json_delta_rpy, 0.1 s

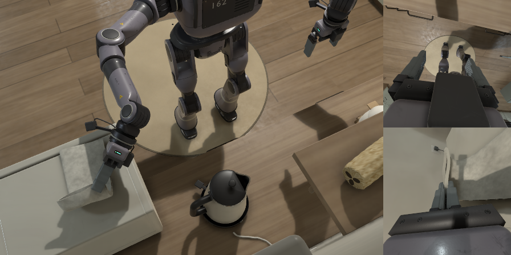R 630 -647 1244, 52 -76 -38, -60 -1 -80, 7. L 457 184 1166, 0 0 -100, 0 -100 0, 94. Camera 979 -523 2121, -41 17 -90, 42 91 -2

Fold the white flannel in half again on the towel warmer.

{"right": {"position": {"x": 2.6, "y": -0.3, "z": 0.3}, "rotation": {"roll": -0.1, "pitch": -0.4, "yaw": -0.9}, "grip": 0.06}, "left": {"position": {"x": 0.0, "y": 0.1, "z": 0.0}}}
